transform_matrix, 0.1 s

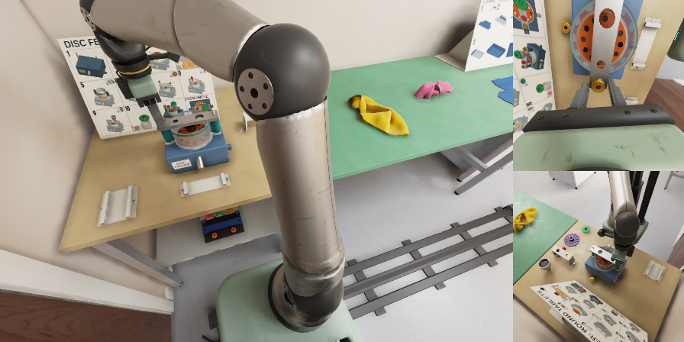R 493 250 158, 0 0 -100, -98 -21 0, 36. Base. Camera 4 128 485, 59 -18 -79, -29 -96 0
matrix: 0.211 -0.977 0.003 0.493 -0.977 -0.211 -0.004 0.250 0.005 -0.002 -1.000 0.158; gripper: 0.036
base: 0.000 0.000 0.000

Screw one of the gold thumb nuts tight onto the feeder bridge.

matrix: 0.618 -0.786 0.005 0.494 -0.786 -0.618 -0.002 0.250 0.005 -0.002 -1.000 0.158
